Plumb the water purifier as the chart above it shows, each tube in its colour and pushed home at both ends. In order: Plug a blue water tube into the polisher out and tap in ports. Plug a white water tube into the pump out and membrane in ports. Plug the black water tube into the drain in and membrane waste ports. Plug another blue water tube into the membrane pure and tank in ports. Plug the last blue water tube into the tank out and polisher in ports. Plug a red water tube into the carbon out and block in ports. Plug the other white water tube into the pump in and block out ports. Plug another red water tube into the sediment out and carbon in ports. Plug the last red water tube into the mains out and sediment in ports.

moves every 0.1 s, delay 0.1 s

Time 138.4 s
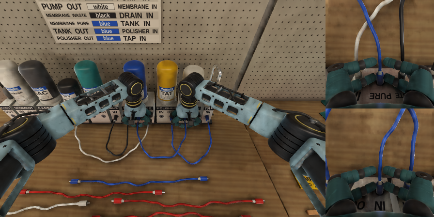C545 R526627355503600502400503497013t519485609i519514609m481516609r481485608e577570299 L473628357500600501400499502013t519515609i519486609m481485608r481516609e423571297 E500545

hold
hold
R500491499t500499500i500501500m500502500r500498500 L500492498500499500500t500501500i500498500m500498500r500502500
R500483498499501501500t500498500i500502500e500490503 L501484497500498500500t500502500
R499474495499504501500m500502500 L502475495500496500500i500498500m500498500r500502500
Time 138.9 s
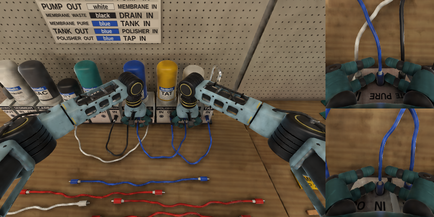C545 R526627355503600502400503497018t519483609i519517609m481517609r481483609e577570299 L473628357499600501400499502018t519517609i519483609m481483609r481517609e423571297 E500545

R499469490499507501500 L502471490499493500500e495487502
R500469479498512500500 L498470479498488500500
R501472469497516500500 L492473468498483500500
R503480464497519500500 L487481463498480500500
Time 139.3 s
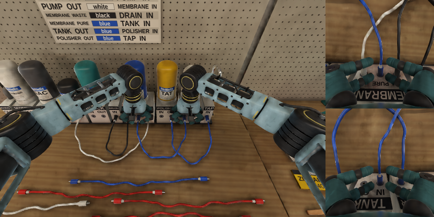C545 R525618352502600501400502504021t519481609i519519609m481519609r481481609e580566299 L473620354499600501400499495022t519519609i519481609m481481609r481519609e420568297 E500545

R503488464498520500500 L483489463498480500500
R503495468498520500500 L482496466498480500500
R503499471499520500500 L481499469498480500500
R504501473499521500500 L480500470499479500500
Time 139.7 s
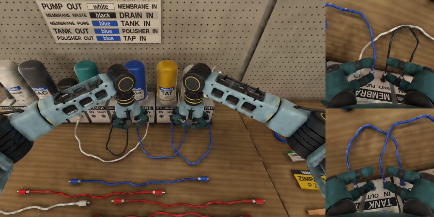C544 R526613342501600499403502525021t519481609i519519609m481519609r481481609e586566297 L469615343500600500403500474022t519519609i519481609m481481609r481519609e411568293 E500545

R504501474499521500500 L478500470499479500500
R504501474499520500500 L476500471499479500500
R504501474499520500500 L475500473499479500500
R504502475499520500500 L475501474499479500500
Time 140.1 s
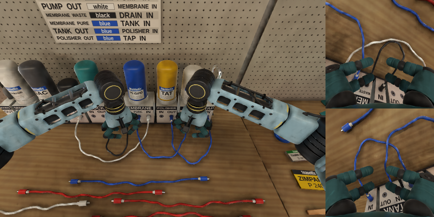C545 R527614333501600498411502546021t519481609i519519609m481519609r481481609e591568294 L462615334500600499412500453022t519519609i519481609m481481609r481519609e402569287 E500545

R505502476499521500500 L475501476499479500500
R505503477499521500500e511502492 L475502476499480500500
R505502478500520500500 L474502476499480500500
R504502478500520500500 L474503476499480500500
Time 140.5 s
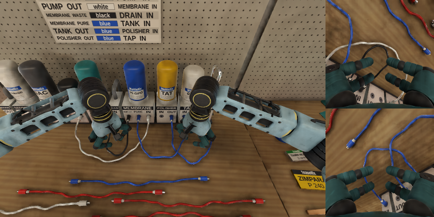C545 R528614326500600497424502565021t519481609i519519609m481519609r481481609e595570291 L454615326501600499425500434022t519519609i519481609m481481609r481519609e394570280 E500545

R504503478500520500500 L475503476500479500500
R503503477499521500500 L476503477500479500500
R503503477499521500500 L477503477499480500500
R502503477499520500500 L478504477499480500500
